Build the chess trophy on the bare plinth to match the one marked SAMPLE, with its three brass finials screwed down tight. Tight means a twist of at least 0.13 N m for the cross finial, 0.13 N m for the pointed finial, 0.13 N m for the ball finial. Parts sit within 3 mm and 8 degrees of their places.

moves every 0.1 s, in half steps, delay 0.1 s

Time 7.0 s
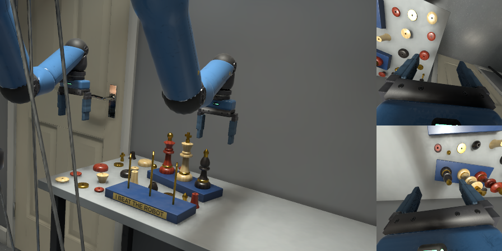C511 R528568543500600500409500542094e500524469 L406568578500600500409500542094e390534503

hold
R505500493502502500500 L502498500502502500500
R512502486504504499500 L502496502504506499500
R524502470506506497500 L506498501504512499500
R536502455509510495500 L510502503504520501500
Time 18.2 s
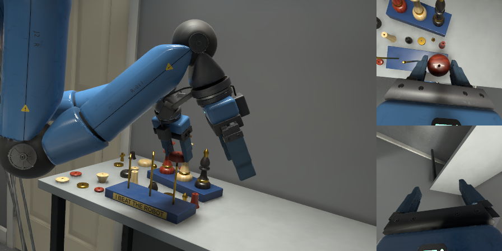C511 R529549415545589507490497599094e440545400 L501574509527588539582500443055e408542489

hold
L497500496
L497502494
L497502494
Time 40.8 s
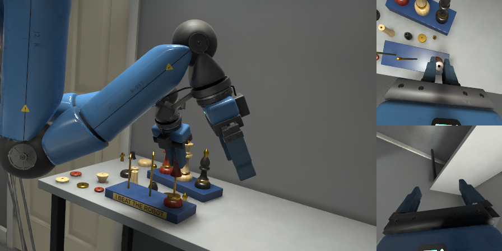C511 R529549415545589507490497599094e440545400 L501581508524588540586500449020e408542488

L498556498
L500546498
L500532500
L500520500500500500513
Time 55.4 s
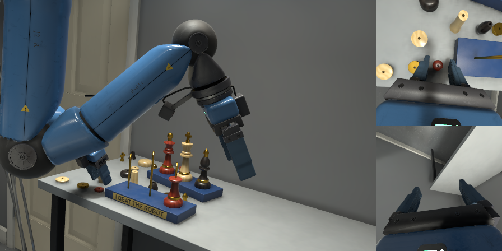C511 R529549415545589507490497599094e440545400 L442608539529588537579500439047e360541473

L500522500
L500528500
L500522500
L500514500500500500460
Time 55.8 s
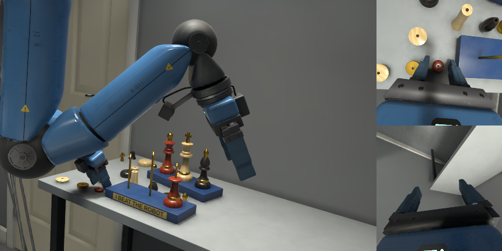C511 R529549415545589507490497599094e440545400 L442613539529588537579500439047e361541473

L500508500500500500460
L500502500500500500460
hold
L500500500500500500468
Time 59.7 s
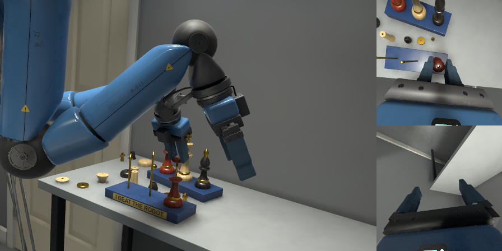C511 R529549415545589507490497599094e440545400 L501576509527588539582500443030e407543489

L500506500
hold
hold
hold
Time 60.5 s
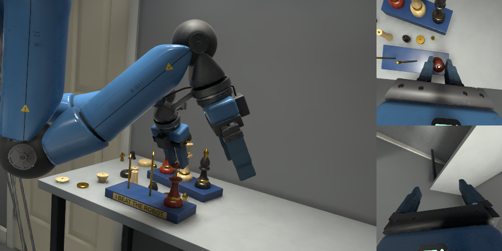C511 R529549415545589507490497599094e440545400 L501581509527588539582500443030e407543489

L500534500
L498520498500500500514
L498510498
hold
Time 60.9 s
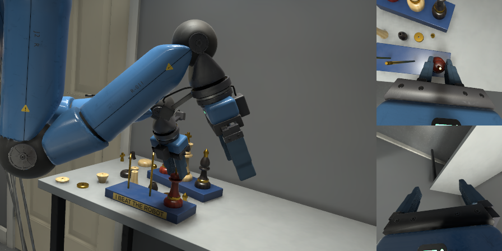C511 R529549415545589507490497599094e440545400 L501587509527588539582500443030e406543489

hold
hold
hold
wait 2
L500488500
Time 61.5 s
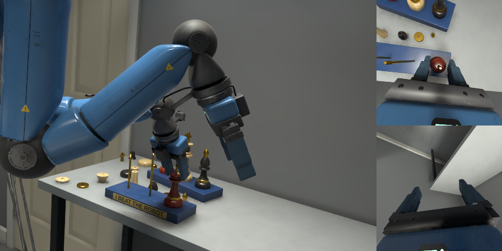C511 R529549415545589507490497599094e440545400 L501587509527588539582500443044e406543489

L500472500
L500454500
L498440502
L491440511
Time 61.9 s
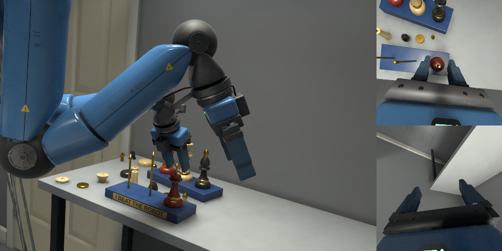C511 R529549415545589507490497599094e440545400 L501580509527588539582500443044e406543489

L483450523500498500500
L466468545500496500500
L449482570500496500500
L441494583500496500500
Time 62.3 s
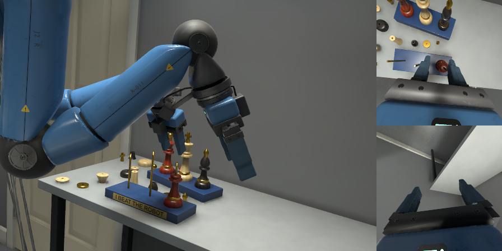C511 R529549415545589508490497599094e440545400 L495571516527588539583500444044e405543490

L442504589500494500500
L446512592500494500500
L450516594502494500530
L454520593502494502500
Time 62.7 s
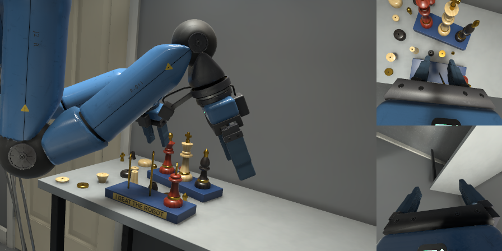C511 R529549415545589507490497599094e440545400 L482572539525588540585499448044e394545492

L458522595500494502500
L461526596500494500500
L467528597502494500500
L471530599502494500500
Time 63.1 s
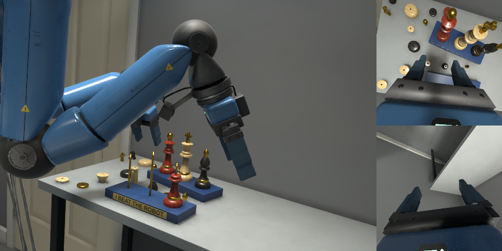C511 R529549415545589508490497599094e440545400 L474577557523589540587499451071e393545494

L475530600502494500500
L481532599502494500500
L487534599500494500500
L490538600500494500500
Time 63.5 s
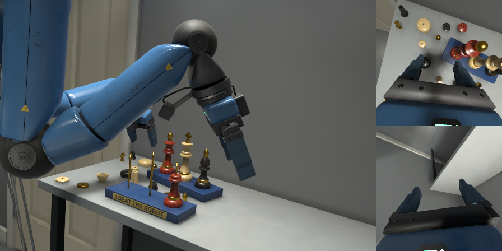C511 R529549415545589508490497599094e440545400 L469585579521588542589499455074e397544500

L493540600502494500500
L497542597
L501544595502496500500
L506544588500494500500
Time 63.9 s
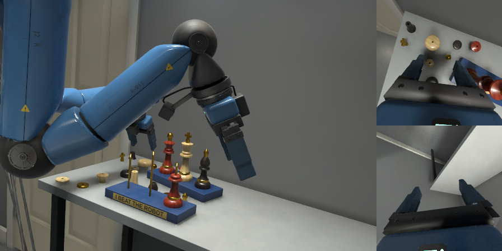C511 R529549415545589507490497599094e440545400 L467594601520588542591500458074e404541512

L508544576
L508542557502498500500
L505536540502498500500
L505526520
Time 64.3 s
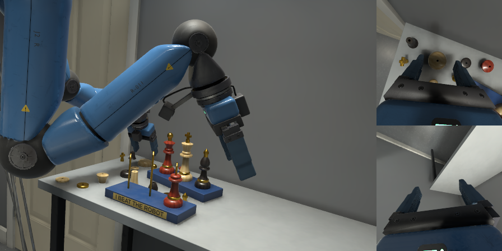C511 R529549415545589507490497599094e440545400 L468605617519588543592500461074e412532529

L503518508
hold
hold
hold
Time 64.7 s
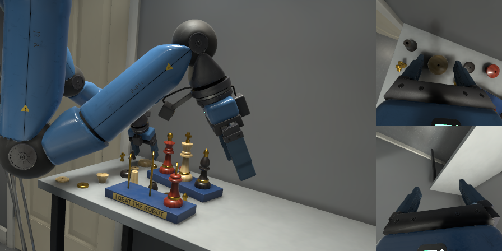C511 R529549415545589507490497599094e440545400 L469607618519588543592500461074e414530531

hold
L500500500
hold
L502500502
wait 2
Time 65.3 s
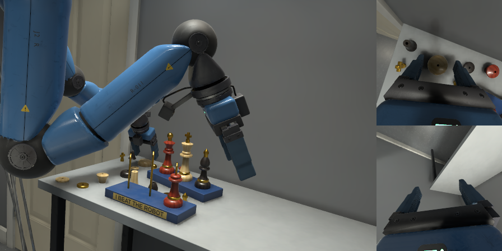C511 R529549415545589507490497599094e440545400 L469607618519588543592500461074e414530531

hold
L500508498
L497516496
L497524496
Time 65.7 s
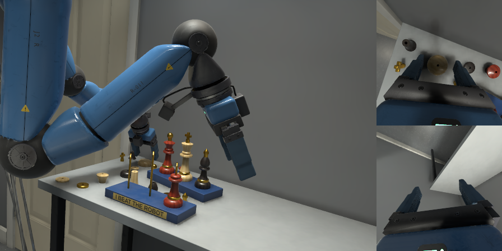C511 R529549415545589507490497599094e440545400 L469609618519588543592500461074e414530531

L498528498
L500524500
L500514500500500500460
L500506500500500500460
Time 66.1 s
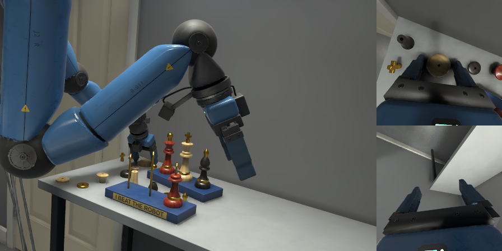C511 R529549415545589507490497599094e440545400 L469614618519588543592500461074e416528533

L500504498500500500460
L500500500500500500460
L500500500500500500460
L500500500500500500490
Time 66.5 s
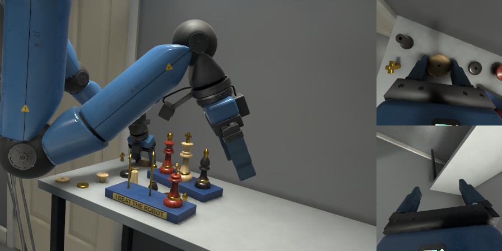C511 R529549415545589507490497599094e440545400 L469615618519588543592500461058e416527534

L500500500500500500490
L500500500500500500490
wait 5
L500488500
L500474498
L501452492
L504432481
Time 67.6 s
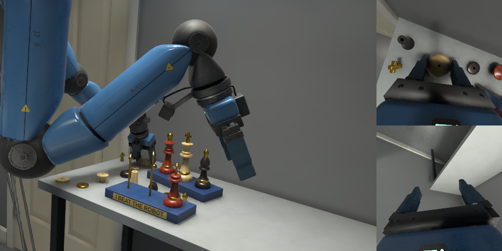C511 R529549415545589507490497599094e440545400 L469611617519588543592500461058e414530530

L504422459
L508420440500502500500
L510426428500504500500
L513434419
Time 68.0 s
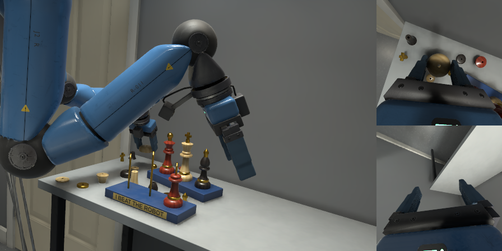C511 R529549415545589507490497599094e440545400 L470596609519588543592500461058e409536521

L514442413500504502500
L514448411
L514452409498504500500
L515456405498504500500
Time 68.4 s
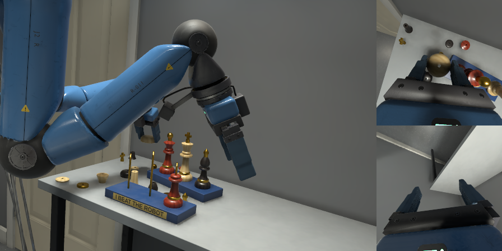C511 R529549415545589507490497599094e440545400 L473582591520588543591500458058e405541509

L515460403498504500500
L515462401500504500500
L517466401500504500500
L516470399498506500500
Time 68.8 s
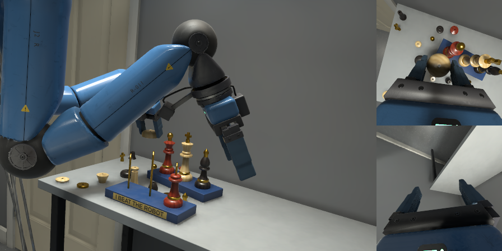C511 R529549415545589507490497599094e440545400 L476573570521588543590500455058e400544501

L516474399498506500500
L516476399500504500500
L516482397500504500500
L516486397498504500500
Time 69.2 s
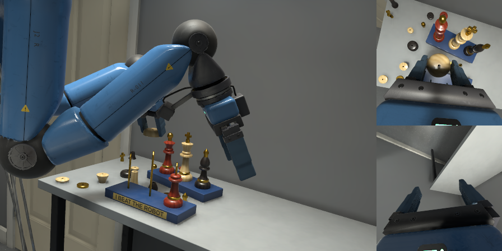C511 R529549415545589507490497599094e440545400 L479566545523588542588500452058e396545493

L515494403498504500500
L514504413498504500500
L511516432500504500500
L508522453
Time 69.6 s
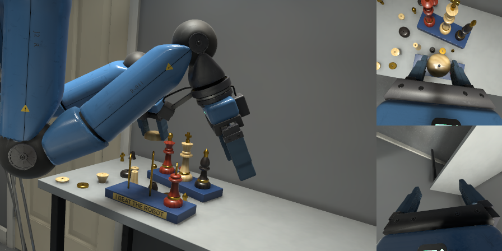C511 R529549415545589507490497599094e440545400 L482566525524588541586500450058e395545491

L505522475
L501518492
L500512498
L500506498
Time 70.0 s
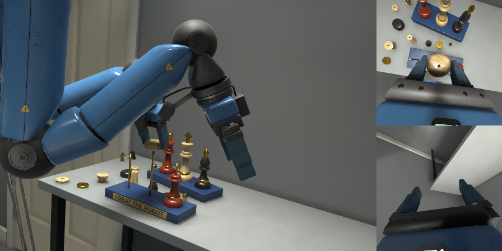C511 R529549415545589507490497599094e440545400 L483570520524588541586500449058e394545490

hold
hold
hold
hold
L500502500
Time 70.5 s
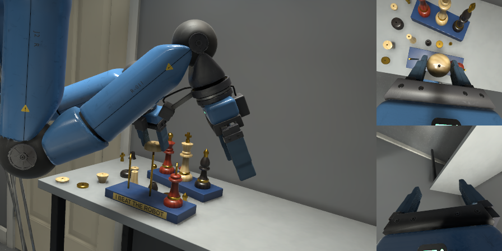C511 R529549415545589507490497599094e440545400 L483571520524588541586500449058e393545490

L498504500
L498506500
L500508500
L500508500
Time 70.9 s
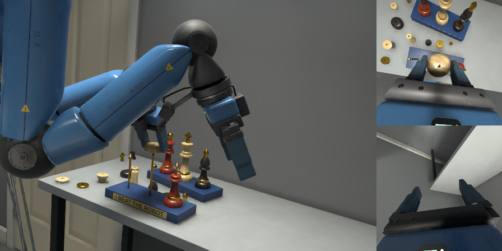C511 R529549415545589507490497599094e440545400 L483572520524588541586500449058e393545490

L500506500
hold
L500502500
hold
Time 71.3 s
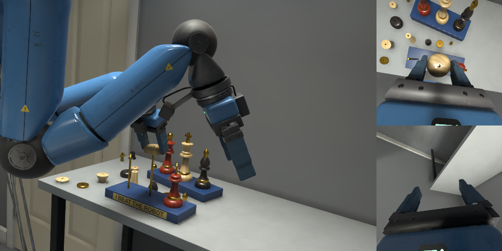C511 R529549415545589507490497599094e440545400 L483573520524588541586500449058e393545490

hold
L500510500
L500526500
L500544500
L500558500
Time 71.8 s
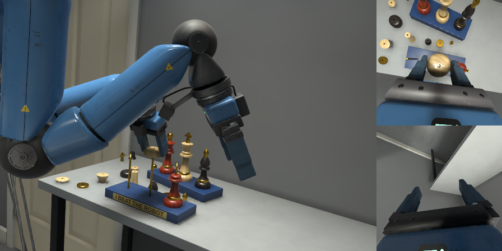C511 R529549415545589507490497599094e440545400 L483577520524588541586500449058e391545490

L500566500
L500568500
L500570500
L500568500
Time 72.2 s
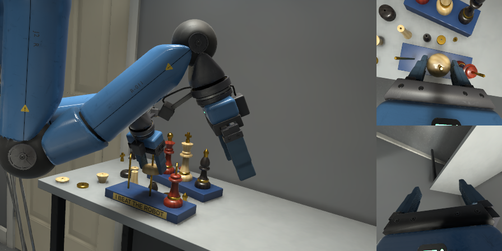C511 R529549415545589507490497599094e440545400 L483592520524588541586500449058e389546490

L500560500
L500550500
L500536500
L500522500498500500513
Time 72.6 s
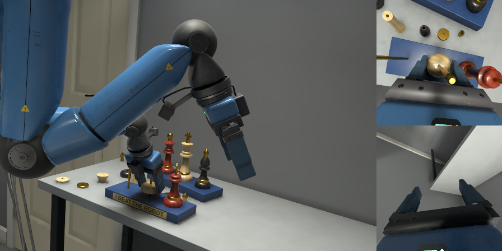C511 R529549415545589507490497599094e440545400 L483604520524588541586500449058e389546490

L500510500
hold
hold
hold
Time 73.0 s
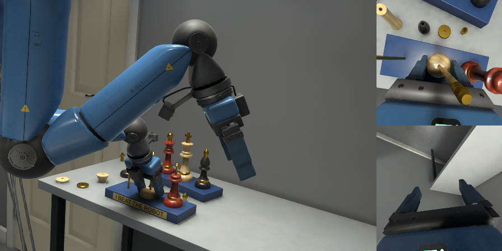C511 R529549415545589507490497599094e440545400 L483607520524588540586500449059e390545490

hold
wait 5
L498500500
hold
hold
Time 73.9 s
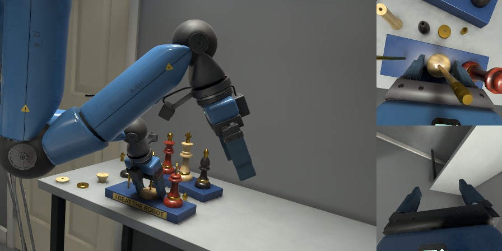C511 R529549415545589507490497599094e440545400 L483607520524588540586500449071e389545490

hold
L500486500
L500470500
L500446498
L500422500
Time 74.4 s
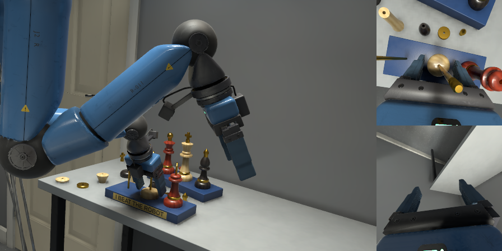C511 R529549415545589507490497599094e440545400 L483604520524588540586500449071e389546490

L498404500
L496396503
L489396506502496500500
L475402511502490500500
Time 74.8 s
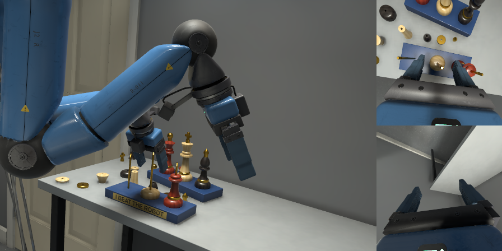C511 R529549415545589507490497599094e440545400 L482581520525588540586499449071e390545490

L455426522500484502500
L436454531500478502482
L419486539500472500500
L405514545500468500500
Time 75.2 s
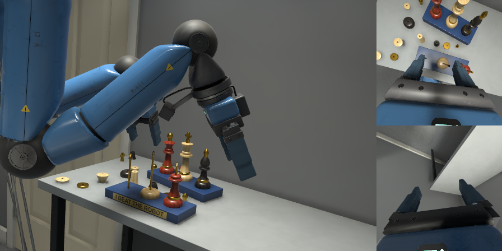C511 R529549415545589507490497599094e440545400 L473567524520588543591500458071e388546490

L403536546500468502500
L407550541500468502500
L412560538502470500500
L416568536502472500500
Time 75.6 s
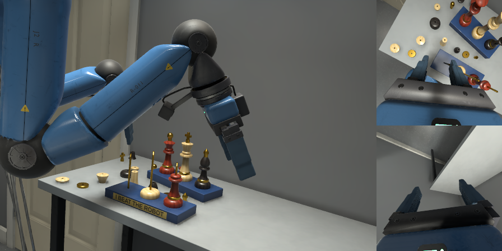C511 R529549415545589507490497599094e440545400 L450576535508588546599499484053e370544485

L422574533500474502500
L428576532500476502500
L435576529502478500500
L445574524502482500500
